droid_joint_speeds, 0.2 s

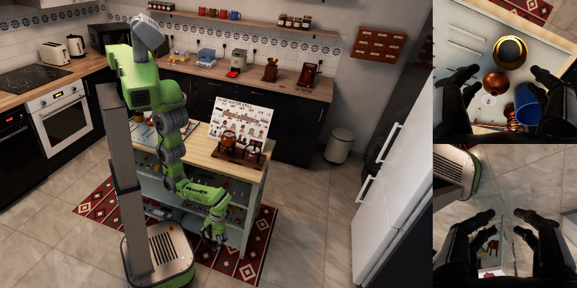R joints 71 -2 -3 123 105 157 103, 150 -498 71, -9 -4 -100, 43 -90 0, 31, tips 18 -24 147, 18 23 146, -18 24 147, -18 -24 146. L joints 84 24 46 27 138 121 -62, 131 728 129, 0 -2 -100, 46 89 -1, 88, tips 18 52 147, 18 -52 147, -18 -52 147, -18 52 146. Torso joints 808. Base. Camera -207 -1132 1109, 39 72 -58, 90 -44 6

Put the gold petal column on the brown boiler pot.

[0.00, 0.01, 0.00, -0.01, 0.00, 0.00, 0.00, 0.76, 0.000, 0.000, 0.000, 0.000, 0.000, 0.000, 0.000, 0.000, 0.000, 0.000, 0.000, 0.000, 0.14, 0.50, -0.68, -0.17, 0.28, -0.53, 0.15, 0.30, 0.000, 0.000, 0.000, 0.000, 0.000, 0.000, 0.000, 0.000, 0.000, 0.000, 0.000, 0.000, 0.000, 0.000, 0.000, 0.00]
